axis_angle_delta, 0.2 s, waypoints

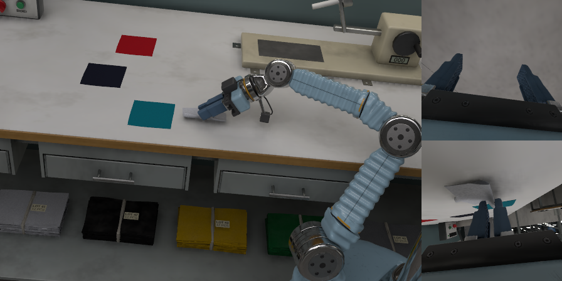R 77 -611 876, 55 -56 -61, 71 70 0, 13. L 424 202 956, 0 0 -100, 0 100 0, 94. Camera 981 214 1768, -59 -51 -63, -72 69 11

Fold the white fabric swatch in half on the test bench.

right position: 0.0 0.0 0.0; rotation: -0.54 -0.34 -0.77 0.1; gripper: 2.4
left position: 0.0 0.0 0.0
